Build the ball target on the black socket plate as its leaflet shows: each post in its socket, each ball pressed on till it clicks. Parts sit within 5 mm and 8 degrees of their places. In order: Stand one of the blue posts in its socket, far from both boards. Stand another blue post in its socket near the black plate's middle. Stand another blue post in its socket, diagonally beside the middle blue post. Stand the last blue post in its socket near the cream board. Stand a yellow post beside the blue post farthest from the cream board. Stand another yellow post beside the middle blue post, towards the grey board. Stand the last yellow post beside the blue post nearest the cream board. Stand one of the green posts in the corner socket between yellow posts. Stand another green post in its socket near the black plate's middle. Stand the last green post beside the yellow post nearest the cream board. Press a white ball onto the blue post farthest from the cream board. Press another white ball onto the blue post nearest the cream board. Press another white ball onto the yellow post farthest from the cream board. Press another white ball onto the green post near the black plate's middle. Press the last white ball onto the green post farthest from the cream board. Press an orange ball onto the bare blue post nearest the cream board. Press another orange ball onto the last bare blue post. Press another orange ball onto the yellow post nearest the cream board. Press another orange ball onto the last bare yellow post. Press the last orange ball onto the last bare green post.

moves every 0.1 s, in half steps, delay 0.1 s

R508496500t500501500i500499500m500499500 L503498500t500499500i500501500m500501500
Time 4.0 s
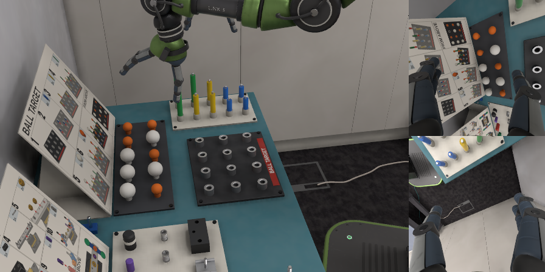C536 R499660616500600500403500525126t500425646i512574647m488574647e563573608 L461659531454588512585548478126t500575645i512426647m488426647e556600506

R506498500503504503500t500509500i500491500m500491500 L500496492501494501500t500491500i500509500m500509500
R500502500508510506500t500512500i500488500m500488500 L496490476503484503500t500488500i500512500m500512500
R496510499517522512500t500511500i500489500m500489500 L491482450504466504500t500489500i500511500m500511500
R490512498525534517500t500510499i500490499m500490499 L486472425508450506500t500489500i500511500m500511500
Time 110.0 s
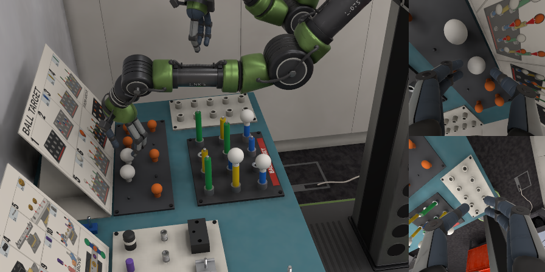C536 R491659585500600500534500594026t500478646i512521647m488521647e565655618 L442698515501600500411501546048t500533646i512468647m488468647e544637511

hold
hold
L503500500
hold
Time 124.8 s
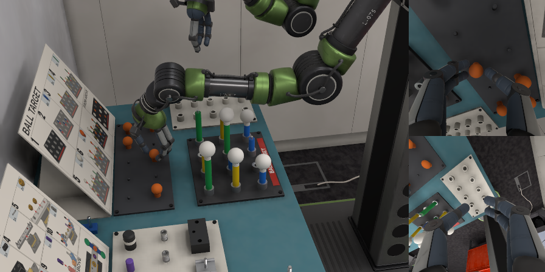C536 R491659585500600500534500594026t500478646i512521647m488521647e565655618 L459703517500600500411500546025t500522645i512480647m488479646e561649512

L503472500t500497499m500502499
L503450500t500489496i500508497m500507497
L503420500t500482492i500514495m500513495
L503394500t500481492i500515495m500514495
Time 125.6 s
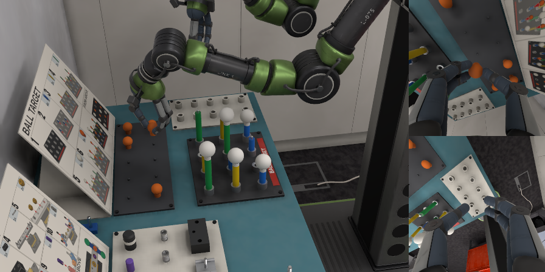C536 R491659585500600500534500594026t500478646i512521647m488521647e565655618 L461679517499600500411499546017t500517644i512483646m488482646e560648512

L613436505
L627458505
L634472507
L634476507
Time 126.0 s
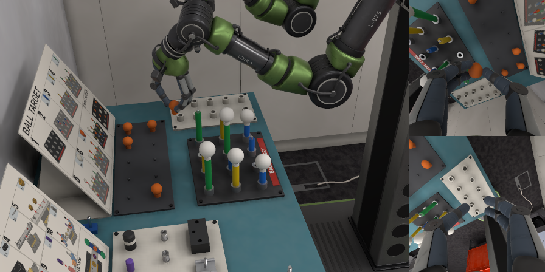C536 R491659585500600500534500594026t500478646i512521647m488521647e565655618 L478666517499600500411499546017t500517644i512484646m488483646e570652513

L636476506
L636478506
L636486506
L631502507
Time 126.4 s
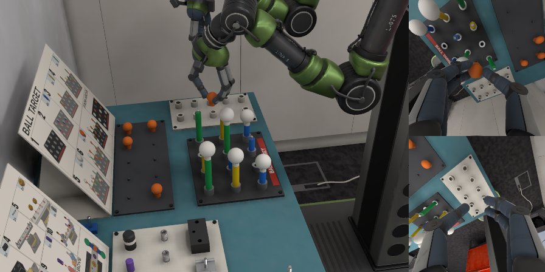C536 R491659585500600500534500594026t500478646i512521647m488521647e565655618 L502661518499600500411499546017t500517644i512484646m488483646e587657513

L610540505
L582580504
L547608502
L521612502
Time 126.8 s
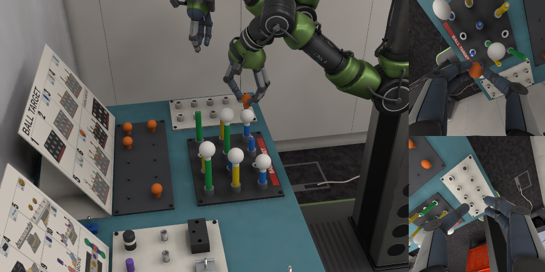C536 R491659585500600500534500594026t500478646i512521647m488521647e565655618 L522667519499600500411500546017t500517644i512484646m488483646e609659514

L507594502
L503568500
L503538500
hold
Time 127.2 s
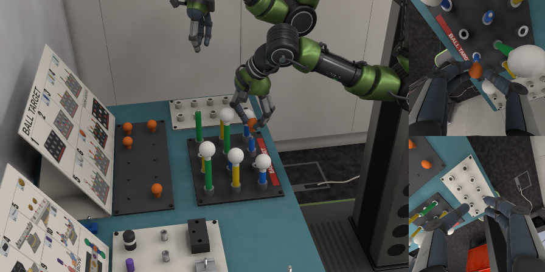C536 R491659585500600500534500594026t500478646i512521647m488521647e565655617 L524684519500600500411500546017t500517644i512484646m488483646e621658515

hold
hold
hold
L500502500
L500506500
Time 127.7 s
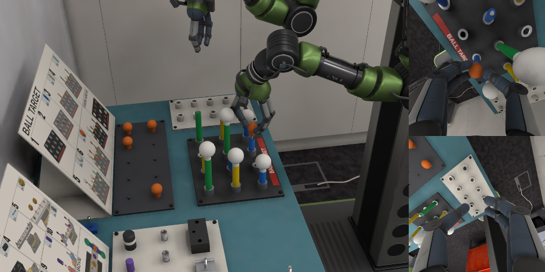C536 R491659585500600500534500594026t500478646i512521647m488521647e565655617 L524686519500600500411500546017t500517644i512484646m488483646e622658515

L500516500
L500524500
L503528500
L503528500
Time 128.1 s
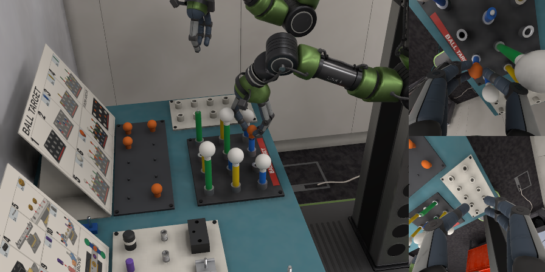C536 R491659585500600500534500594026t500478646i512521647m488521647e565655617 L524689519500600500411500546017t500517644i512484646m488483646e622658515

L503524500
hold
hold
hold
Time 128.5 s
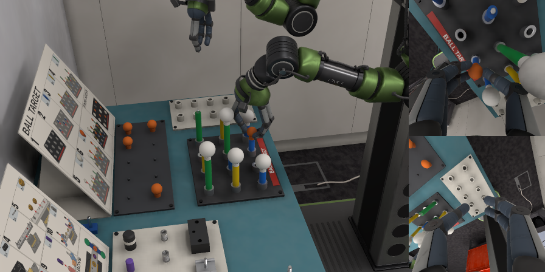C536 R492659585500600500534500594026t500478646i512521647m488521647e565655617 L524690519499600500411499546016t500517643i512483645m488483646e622657515

L504512499t500488496i500511497m500511497
L504506499t500496499i500504499m500504499
L504502499t500501500i500499500m500499500
L503496500t500502500i500498500m500498500
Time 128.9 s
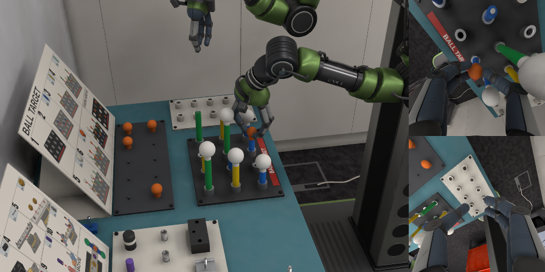C536 R491659585500600500534500594026t500478646i512521647m488521647e565655617 L524690519500600500411500546017t500517643i512483646m488482646e622657515

L503494500t500503500i500497500m500497500
L503486500t500504500i500496500m500496500
L503470500t500507501i500492500m500493500
L503450500
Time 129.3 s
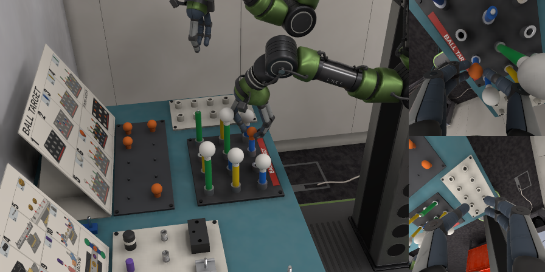C536 R491659585500600500534500594026t500478646i512521647m488521647e565655617 L524689519500600500411500546024t500521644i512480646m488479646e622658515

L500420500t500505501
L494398497i500498501
L473390484
L450404468t500501501
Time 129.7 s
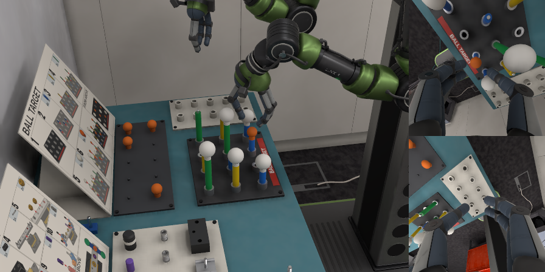C536 R491659585500600500534500594026t500478646i512521647m488521647e565655617 L523677519500600500411500546037t500527645i512473646m488473646e617658515

L422442450
L402480439
L392506431
L390518429
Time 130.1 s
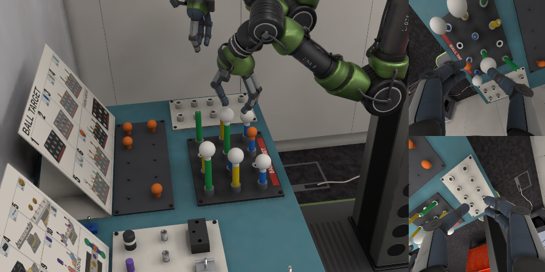C536 R491659585500600500534500594026t500478646i512521647m488521647e565655617 L511665511500600500411500546038t500528646i512473647m488473646e597659513

L390522429
L391522430
L390522431
L390524431
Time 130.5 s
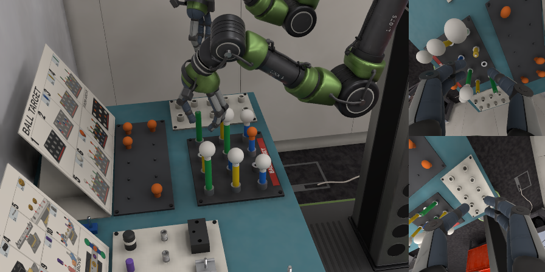C536 R491659585500600500534500594026t500478646i512521647m488521647e565655617 L491669499501600500411501546038t500528646i512473647m488473646e579655508

L392534434
L401550437
L422578450
L445602466
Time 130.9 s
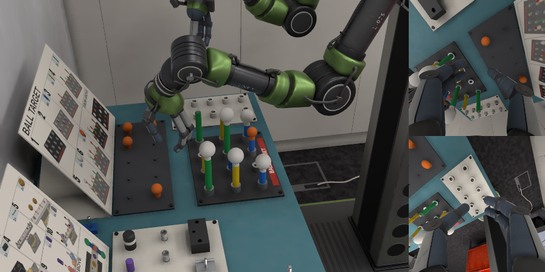C536 R491659585500600500534500594026t500478646i512521647m488521647e565655618 L471675486501600500411501546038t500528646i512473647m488473646e564649502

L472614482
L490610496
L501590501
L503568503
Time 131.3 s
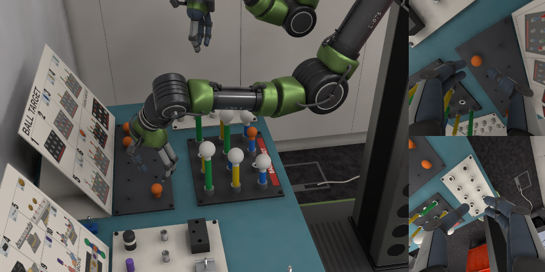C536 R491659585500600500534500594026t500478646i512521647m488521647e565655618 L463693481501600500411501546038t500528646i512473647m488473646e561647500

L503538503
hold
hold
hold
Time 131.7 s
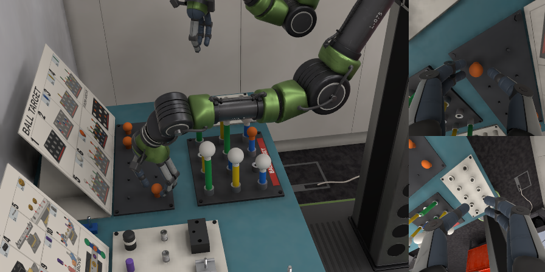C536 R491659585500600500534500594026t500478646i512521647m488521647e565655618 L463702482500600500411500546038t500528646i512473647m488473646e562647500

hold
hold
L503500503t500495500i500505500m500503501
Lt500488500i500512500m500511501
L503502503t500492500i500508500m500508500
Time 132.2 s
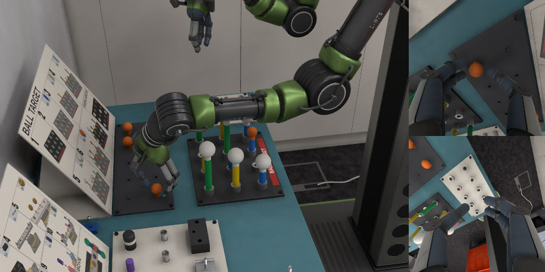C536 R491659585500600500534500594026t500478646i512521647m488521647e565655618 L464703482500600500411500546034t500526646i512475647m488474647e562648500

L501502501t500494498i500505498m500505498
Lt500499500i500501500m500504500
Lt500493498i500506499m500505499
L501496501t500486495i500511497m500511497
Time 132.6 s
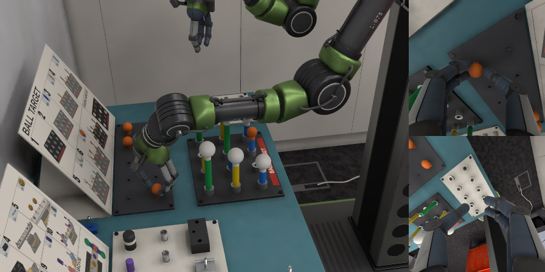C536 R491659585500600500534500594026t500478646i512521647m488521647e565655618 L464703482500600500411500546021t500519645i512481646m488481647e562648500

L503490500t500482493i500515495m500514495
L503474500t500486495i500512496m500511496
L503452500
L501420501t500488495
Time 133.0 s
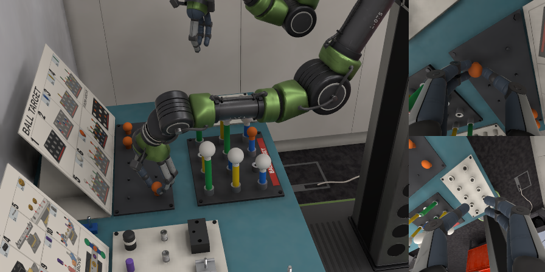C536 R491659585500600500534500594026t500478646i512521647m488521647e565655618 L464701482500600500411500546017t500517645i512482647m488482646e562648500

L503394503
L510378504
L525376509t500486494i500513495m500513495
L553394521t500484493i500515494m500515494
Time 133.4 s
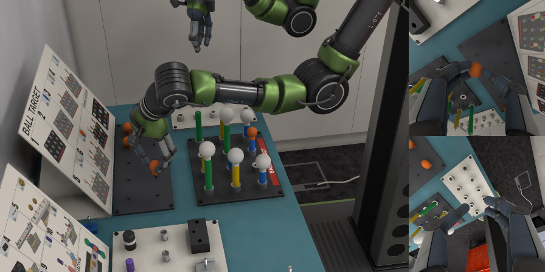C536 R491659585500600500534500594026t500478646i512521647m488521647e565655618 L464682482499600500411500546017t500517645i512482647m488482646e561647500

L583418534t500482493i500517494m500516494
L608450546i500516494
L621472550
L625488552t500482492
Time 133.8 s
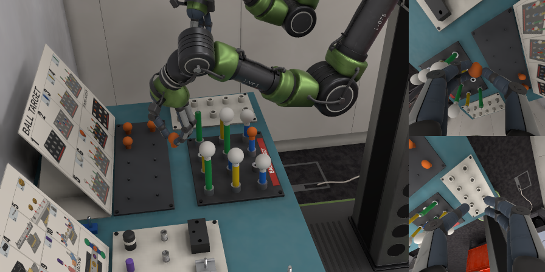C536 R491659585500600500534500594026t500478646i512521647m488521647e565655618 L479668488499600499411499546017t500517645i512483646m488483646e567650502

L625498552
L621514550501500499500
L614536546
L586566534
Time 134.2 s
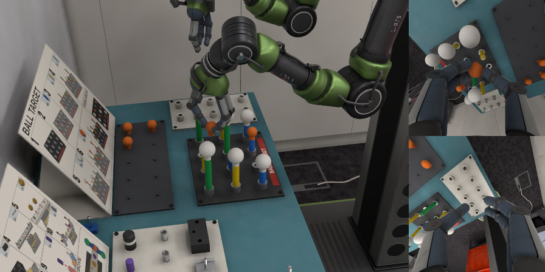C536 R491659585500600500534500594026t500478646i512521647m488521647e565655618 L500669497499600500411499546017t500517645i512483646m488483646e585657509

L555588522t500485494i500514495m500514495
L527584510t500488496i500511496m500511496
L513566504
L504538501
